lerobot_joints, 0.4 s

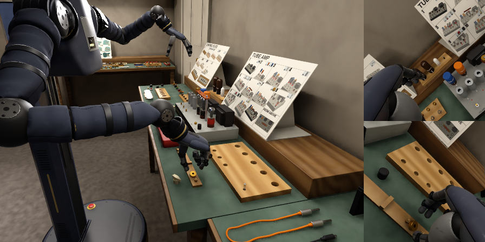R joints 4 56 -23 108 46 -49 11, 473 -315 50, 0 0 -100, 94 34 0, 31, tips 15 24 124, 23 70 125, 6 70 125, -10 40 66, -21 39 60. L joints 33 74 -18 129 63 -84 43, 458 329 314, 0 0 -100, -100 0 0, 96, tips 15 12 123, 21 -106 124, 4 -106 125, -13 -107 122, -28 -104 102. Torso joints 789. Base. Camera 401 -915 450, 6 92 -38, 100 -6 0
{"right_j1.pos": 3.5, "right_j2.pos": 56.3, "right_j3.pos": -23.0, "right_j4.pos": 108.4, "right_j5.pos": 45.8, "right_j6.pos": -48.8, "right_j7.pos": 10.6, "right_grip.pos": 32, "right_thumb_x.pos": 14.9, "right_thumb_y.pos": 24.1, "right_thumb_z.pos": 124.1, "right_index_x.pos": 23.3, "right_index_y.pos": 70.2, "right_index_z.pos": 124.9, "right_middle_x.pos": 6.2, "right_middle_y.pos": 69.8, "right_middle_z.pos": 125.4, "right_ring_x.pos": -9.7, "right_ring_y.pos": 39.8, "right_ring_z.pos": 65.6, "right_little_x.pos": -21.4, "right_little_y.pos": 39.0, "right_little_z.pos": 59.5, "left_j1.pos": 33.1, "left_j2.pos": 73.6, "left_j3.pos": -17.8, "left_j4.pos": 129.4, "left_j5.pos": 63.4, "left_j6.pos": -84.4, "left_j7.pos": 42.7, "left_grip.pos": 100, "left_thumb_x.pos": 15.0, "left_thumb_y.pos": 12.0, "left_thumb_z.pos": 123.1, "left_index_x.pos": 21.1, "left_index_y.pos": -105.7, "left_index_z.pos": 124.2, "left_middle_x.pos": 4.0, "left_middle_y.pos": -106.2, "left_middle_z.pos": 125.3, "left_ring_x.pos": -12.6, "left_ring_y.pos": -106.9, "left_ring_z.pos": 121.5, "left_little_x.pos": -28.2, "left_little_y.pos": -104.4, "left_little_z.pos": 102.2, "t1.pos": 789.3, "forward.pos": 0.0, "left.pos": 0.0, "turn_left.pos": 0.0}

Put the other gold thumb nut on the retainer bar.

{"right_j1.pos": 3.4, "right_j2.pos": 56.0, "right_j3.pos": -23.1, "right_j4.pos": 108.0, "right_j5.pos": 45.5, "right_j6.pos": -48.4, "right_j7.pos": 10.5, "right_grip.pos": 32, "right_thumb_x.pos": 15.3, "right_thumb_y.pos": 24.7, "right_thumb_z.pos": 124.4, "right_index_x.pos": 23.3, "right_index_y.pos": 70.3, "right_index_z.pos": 124.9, "right_middle_x.pos": 6.1, "right_middle_y.pos": 69.4, "right_middle_z.pos": 125.4, "right_ring_x.pos": -9.7, "right_ring_y.pos": 39.9, "right_ring_z.pos": 65.7, "right_little_x.pos": -20.8, "right_little_y.pos": 38.9, "right_little_z.pos": 59.0, "left_j1.pos": 33.0, "left_j2.pos": 73.6, "left_j3.pos": -17.8, "left_j4.pos": 129.4, "left_j5.pos": 63.4, "left_j6.pos": -84.4, "left_j7.pos": 42.7, "left_grip.pos": 100, "left_thumb_x.pos": 15.0, "left_thumb_y.pos": 12.0, "left_thumb_z.pos": 123.1, "left_index_x.pos": 21.1, "left_index_y.pos": -105.7, "left_index_z.pos": 124.2, "left_middle_x.pos": 4.0, "left_middle_y.pos": -106.2, "left_middle_z.pos": 125.3, "left_ring_x.pos": -12.6, "left_ring_y.pos": -106.9, "left_ring_z.pos": 121.5, "left_little_x.pos": -28.2, "left_little_y.pos": -104.4, "left_little_z.pos": 102.2, "t1.pos": 789.3, "forward.pos": 0.0, "left.pos": 0.0, "turn_left.pos": 0.0}
